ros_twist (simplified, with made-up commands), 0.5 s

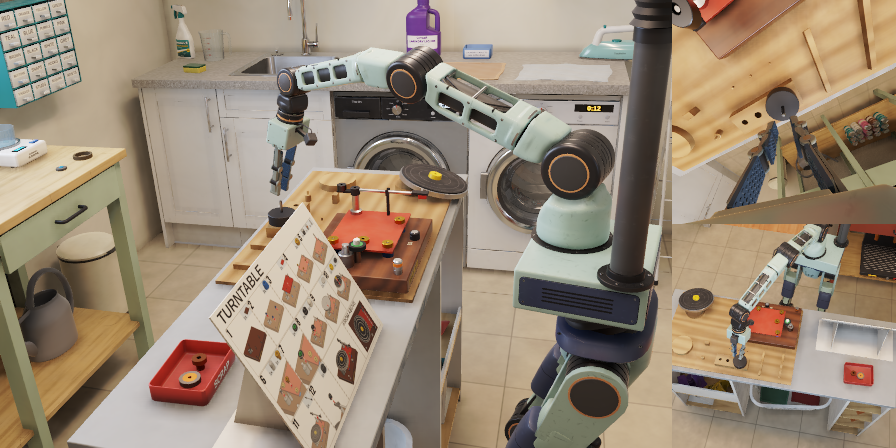R 769 -156 142, 26 -2 -96, 9 100 1, 24. Base. Camera -154 1291 803, 43 -80 -42, -89 -45 -6

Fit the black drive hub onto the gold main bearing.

twist: {linear: {x: 0.000, y: 0.004, z: -0.058}, angular: {x: 0.00, y: 0.00, z: 0.00}}
gripper: {position: 0.024}
cmd_vel: {linear: {x: 0.000, y: 0.000}, angular: {z: 0.000}}
